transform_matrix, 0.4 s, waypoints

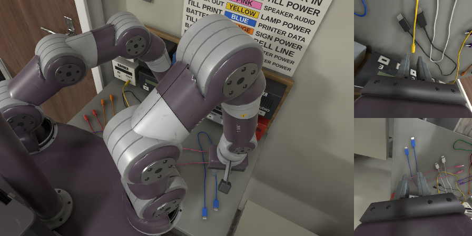R 269 -283 210, 13 6 -99, -42 91 0, 24. L 502 6 68, 30 16 -94, -47 88 0, 22. Base. Camera -130 -312 896, 57 26 -78, 48 -87 6
right matrix: -0.896 -0.425 0.130 0.269 -0.420 0.905 0.061 -0.283 -0.143 0.000 -0.990 0.210; gripper: 0.024
left matrix: -0.830 -0.468 0.303 0.502 -0.439 0.884 0.163 0.006 -0.344 0.002 -0.939 0.068; gripper: 0.022
base: 0.000 0.000 0.000

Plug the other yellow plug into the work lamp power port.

right matrix: -0.896 -0.425 0.129 0.269 -0.420 0.905 0.061 -0.283 -0.143 0.001 -0.990 0.209
left matrix: -0.822 -0.467 0.327 0.508 -0.434 0.884 0.171 0.009 -0.369 -0.002 -0.930 0.046
